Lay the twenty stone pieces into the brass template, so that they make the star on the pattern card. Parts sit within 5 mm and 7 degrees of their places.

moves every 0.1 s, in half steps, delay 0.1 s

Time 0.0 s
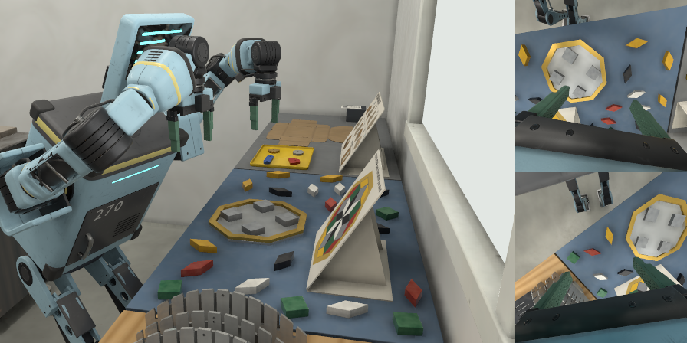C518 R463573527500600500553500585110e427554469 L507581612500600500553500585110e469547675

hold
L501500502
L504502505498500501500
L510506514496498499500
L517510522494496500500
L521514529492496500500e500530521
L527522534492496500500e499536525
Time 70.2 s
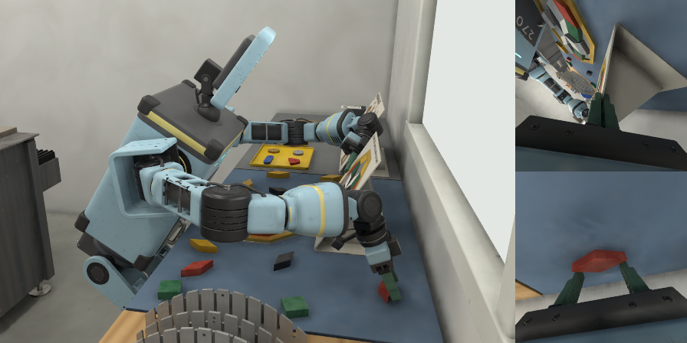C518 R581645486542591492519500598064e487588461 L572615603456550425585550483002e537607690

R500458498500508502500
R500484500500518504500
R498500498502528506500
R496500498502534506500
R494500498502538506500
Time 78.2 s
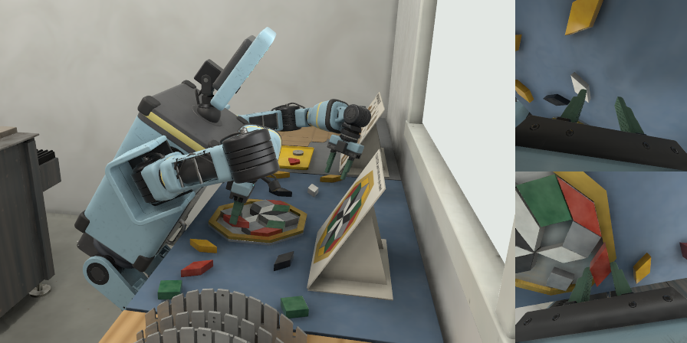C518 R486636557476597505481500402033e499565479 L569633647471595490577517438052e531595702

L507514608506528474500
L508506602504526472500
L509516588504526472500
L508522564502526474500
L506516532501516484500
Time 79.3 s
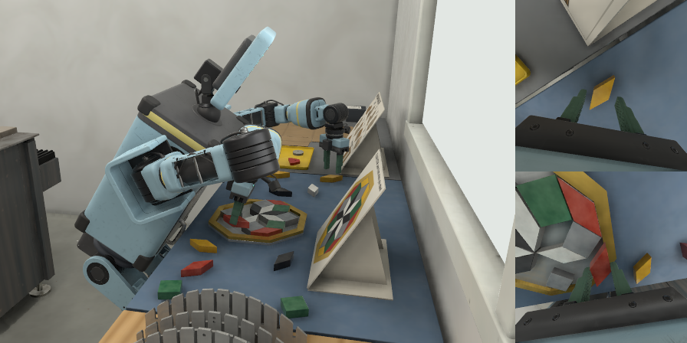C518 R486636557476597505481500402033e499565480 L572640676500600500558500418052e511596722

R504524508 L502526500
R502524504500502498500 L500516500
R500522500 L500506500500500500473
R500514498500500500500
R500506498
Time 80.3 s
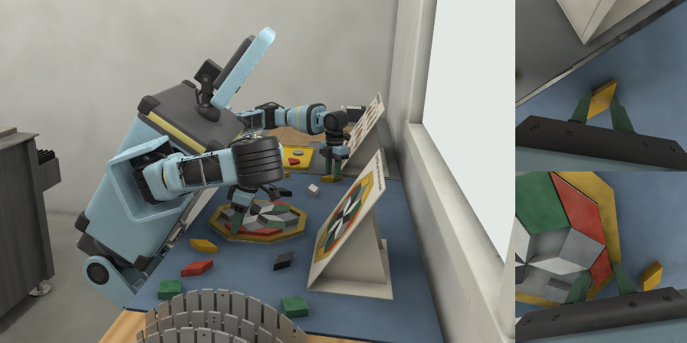C518 R487644558476597505481500402041e502568482 L572646675500600500558500418033e511598722

R500494500 L500494500
R500470500 L500470500
R500450498500500500511 L498444496500498500500
R505460488500498498500 L487438481502494500500
R512484473500494496500 L473452460502488500500
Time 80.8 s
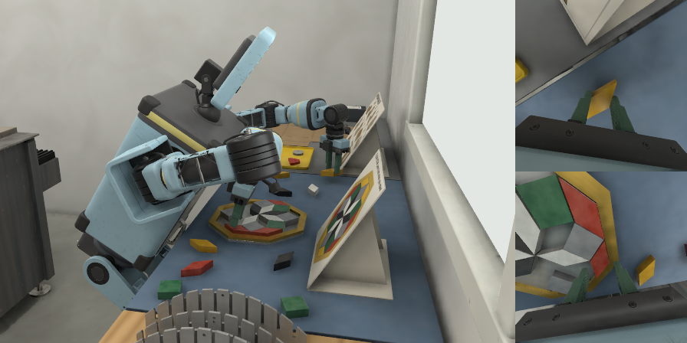C518 R487637558477597505481500402051e500566481 L572638675500600500559500419033e512596721

R519496459498490494500 L462470434500482500500e515486489
R523500448498488494500e463506460 L451486419500478502500e517488483
R525500444500486494500 L447494415500476502500
R526500442500486492500 L447498413498476500500
R526502442500486492500 L447502413498476500500
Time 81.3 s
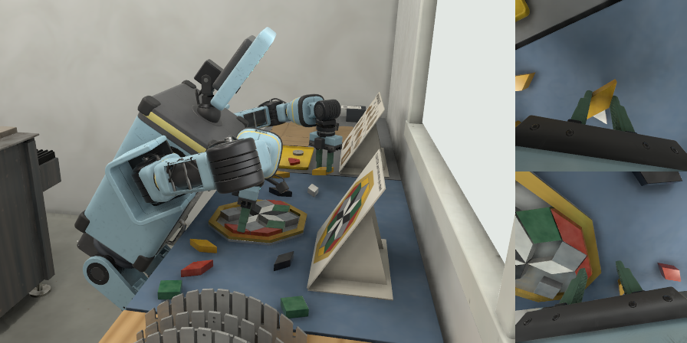C518 R493636545482598502491500400052e491567471 L560632655500600501573500431033e516593718

R525500444500486492500 L447502415500476502500
R525500446497488490500 L447500415500476502500e543492455
R527500446497488490500 L447500415500476500500e543490453
R525498446500486492500 L447500415498476500500e545492445
R525500444502486492500 L447500413498476500500e548492433
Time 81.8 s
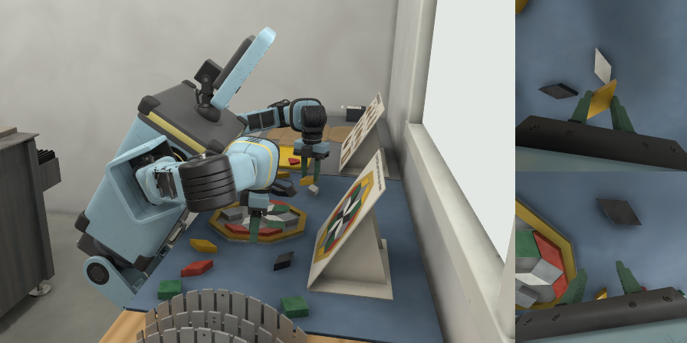C518 R500636530490599500504500400052e479572460 L545632632500600501586500450033e527592707

R525502444500488492500 L449500413500474500500e548486427
R525500444500488492500 L449500413500474502500
R527500446502486492500 L449500413498476502500
R525502446502486492500 L449502415498476500500
R521506455500490494500 L458506428500480500500
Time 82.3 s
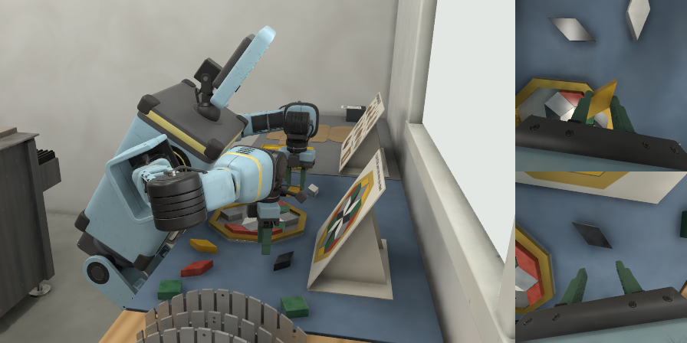C518 R507636515497600500517501401052e466578452 L531633608500600500596500471033e540590686

R516510467500492496500 L467514448500486500500e518496441
R509508483e486506495 L482512473498492500500e506494472
R504500496500500498500 Le502500492
hold
hold
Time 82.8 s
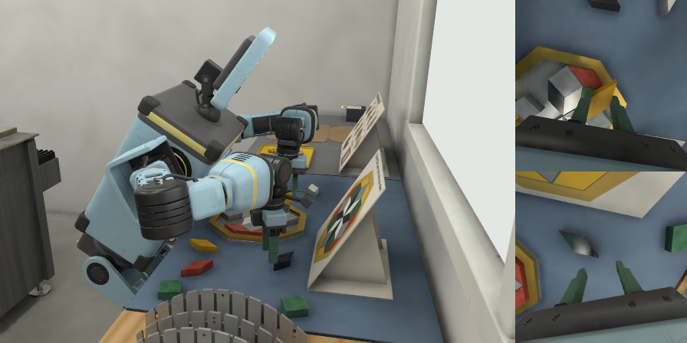C518 R510637509500600500522500402052e460581450 L525635598500600500598500480033e544588672

hold
hold
B496499500
B486497500
R496500500 B472494501
B459491501
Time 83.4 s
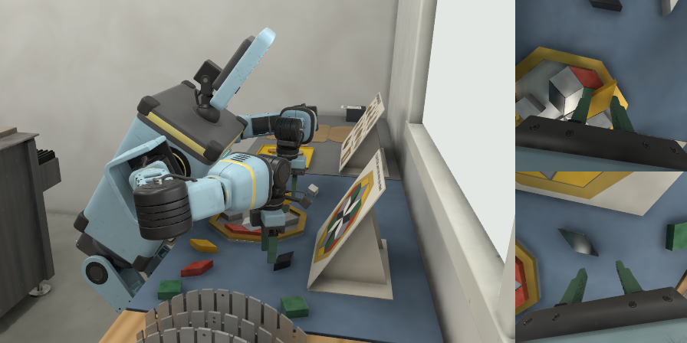C518 R508637509499600500521500402052e458581450 L523635598500600500598500480033e542589673

B449489501
B443487501
B443487502
B448488502
B456490501
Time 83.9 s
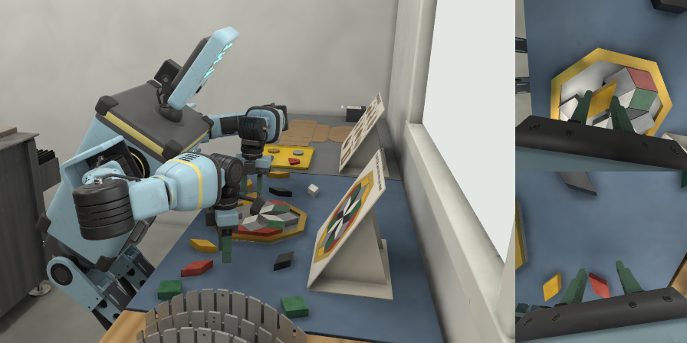C518 R479637508500600500522500402052e430581449 L494634598500600500598500481033e514589672

B467493500
B481496500
hold
hold
hold
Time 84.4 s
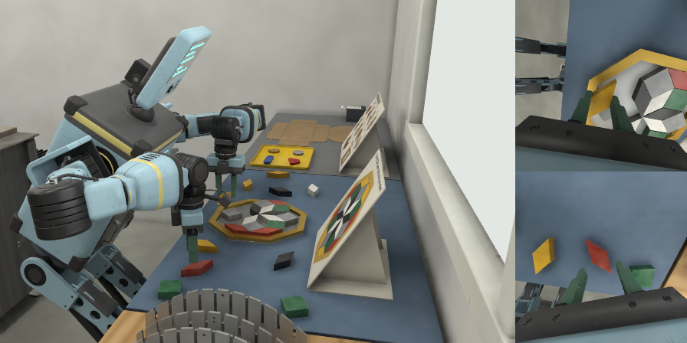C518 R463637508500600500522500402052e415581449 L478634598501600500598499481033e497589672

hold
hold
hold
hold
R498512502500498500500 L498504504
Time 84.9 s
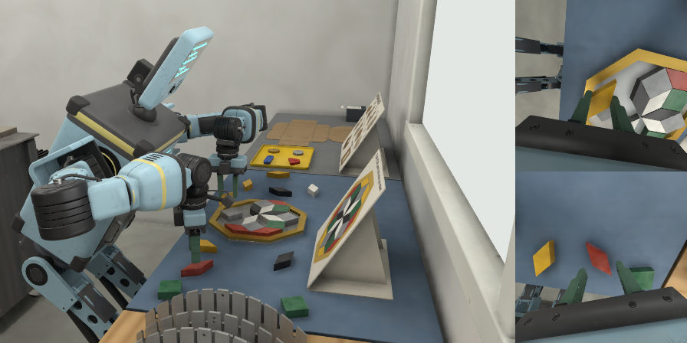C518 R464637508500600500522500402052e415581449 L479634598500600500598500481033e498589672

R496524504 L496508506
R498530502500498500500 L496512504
R500528500 L500514500
R498524500 L506520498
R500518500 L510526497
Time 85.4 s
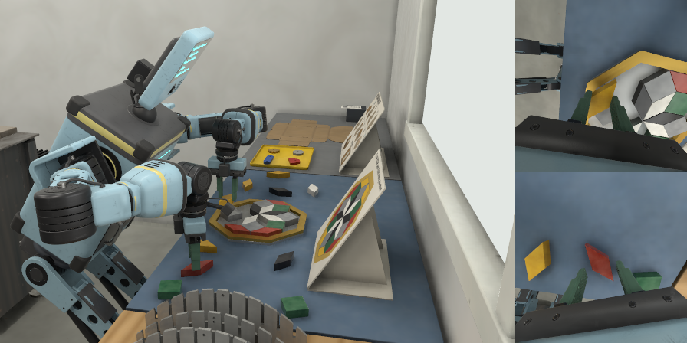C518 R464643509500600500524500403052e416583448 L479637598500600500598500481033e498590673

R500510500 L504528498
R500504500500500500473 L498522498
L496512498
L496506500
L496504500
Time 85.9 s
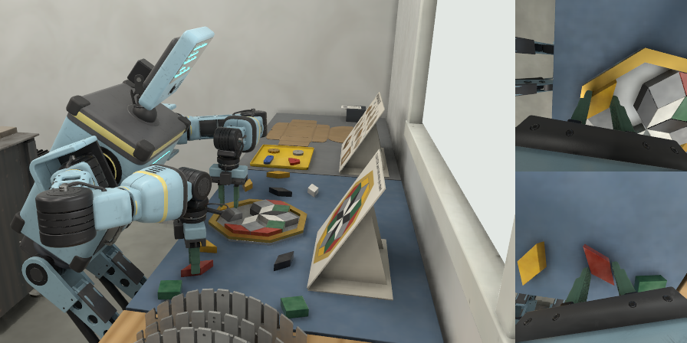C518 R464646508500600500523500403034e416584448 L480643598501600500598499481033e498594673

hold
hold
L496500500500500502514
L496500500500500502508
hold
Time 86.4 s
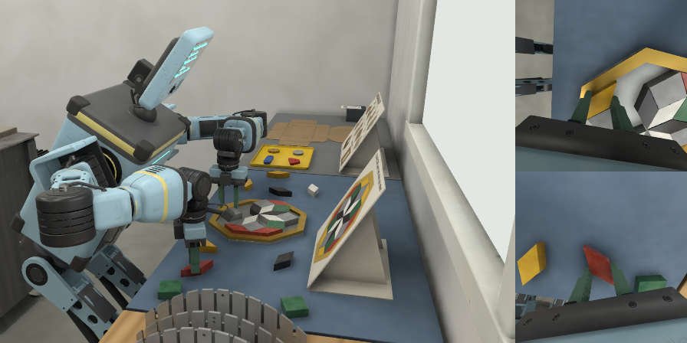C518 R464646508500600500523500403033e416584448 L480643598500600500598499481036e498594673

hold
R500494500 L500496500
R500468500 L500472500
R498446498 L500452500
R498460498 L500464500
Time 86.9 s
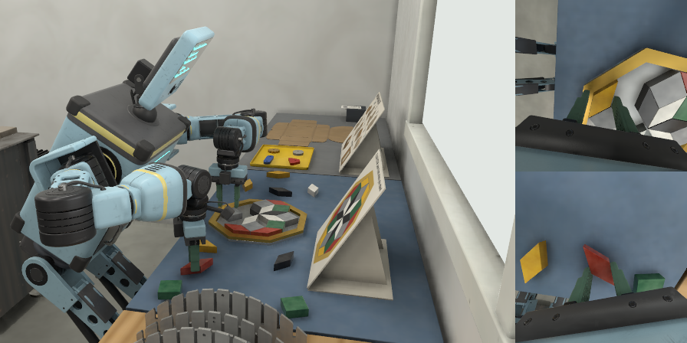C518 R464643509500600500524500403033e416584448 L479641598500600500598500481041e498593672

R500486500e502504500
Re504516498
R502496506 L504500506500496500511
R510476528500504500500e533496510 L511496525500488500500
R517464555500506500500 L523494547500480500500
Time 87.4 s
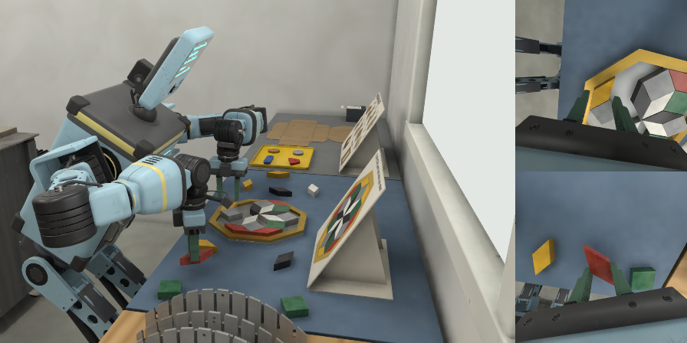C518 R464637509500600500523500403033e416584448 L480636598500600500598500482042e498590673

R526476581500508500500 L534498568500470500500e472494580
R531490596500512500500 L541500584500464500500
R532498604500514500500 L541500588500462500500
R532498602500512500500 L539500586500462500500
R532498602502512500500e586474577 L541500586502462500500
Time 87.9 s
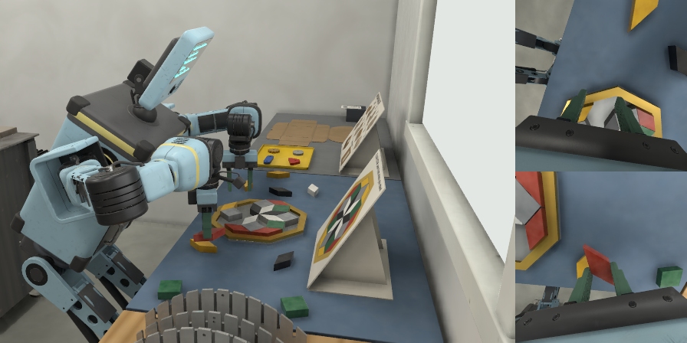C518 R471632531499600500514500401033e439577460 L489636617500600499599500510052e489591694

R532500600502512498500 L543500586502462500500
R532498600500512498500 L543500586500462500500
R531498598500512500500 L543500586500462500500
R531498598502512500500 L541500586502462500500
R530500601502512500500e547488594 L541502586502460500500
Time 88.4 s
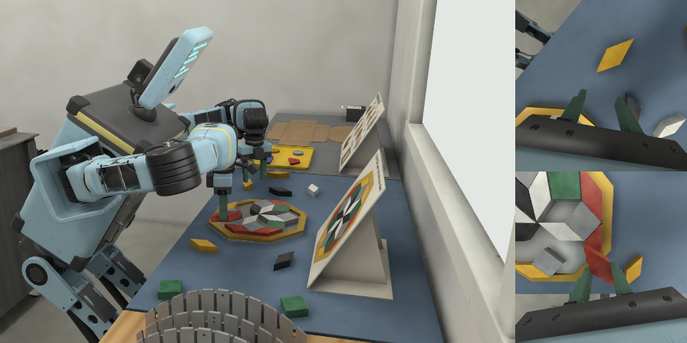C518 R479632559499600499502499400033e461572484 L500636640500600499589501545052e475593713

R532500602500512498500 L543502586500460500500
R532498600500512498500 L543500586500462498500
R532498600502512500500 L543500586500462498500
R531500598502512500500 L541500584500462500500e467496522
R533500598500512498500 L543498584502462500500e475494515
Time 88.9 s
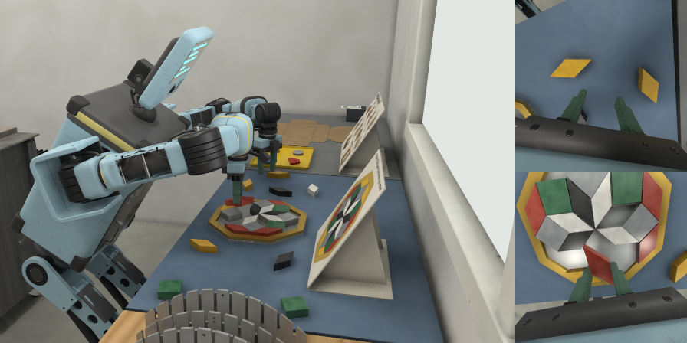C518 R488632586499600500491500400033e472571511 L512636664500600499566500575052e462594722

R531504592500512498500 L540500580502464500500
R526518575500510498500 L532514566500470500500
R519526553502506498500 L522522545500480498500
R509518526 L511514521502490498500
hold
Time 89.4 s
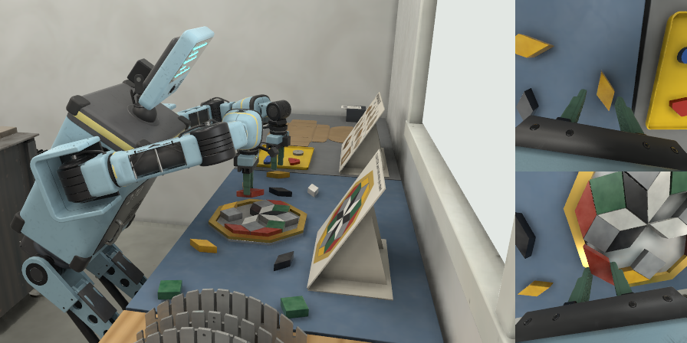C518 R495635609500600500481500402033e475575535 L521638683500600499541501591052e457594725

R502498496500500500500
L500500498
R500500500
hold
hold
L502500500
